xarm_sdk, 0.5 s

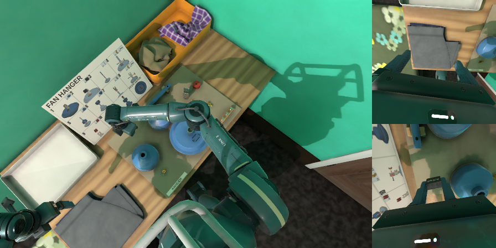R 558 -49 106, 0 1 -100, -93 -36 0, 35. L 406 304 274, 0 0 -100, 0 -100 0, 110. Base. Camera 188 -74 1059, 23 -19 -95, -64 -77 0
right.set_servo_cartesian([558.1, -48.8, 106.5, -179.8, 0.5, -68.8])
right.set_gripper_position(268)
left.set_servo_cartesian([406.1, 304.5, 274.0, 180.0, 0.0, 0.0])
left.set_gripper_position(850)
base.move(0.0, 0.0, 0.0)

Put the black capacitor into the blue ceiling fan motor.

right.set_servo_cartesian([547.8, -59.7, 138.6, -179.8, 0.5, -62.4])
right.set_gripper_position(0)
left.set_servo_cartesian([405.9, 303.8, 274.3, 180.0, 0.0, 0.1])
